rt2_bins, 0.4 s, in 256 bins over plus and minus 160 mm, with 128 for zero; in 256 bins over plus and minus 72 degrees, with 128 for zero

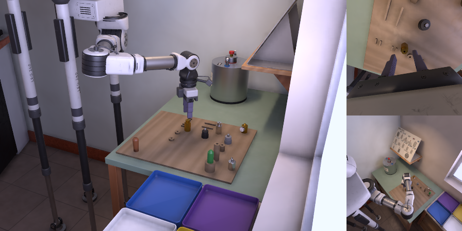R 616 -56 96, 0 1 -100, 63 -77 0, 44. Base. Camera 1095 -1257 741, -37 81 -46, 91 41 0

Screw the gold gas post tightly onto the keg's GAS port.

0 128 128 102 128 128 128 154 128 128 128
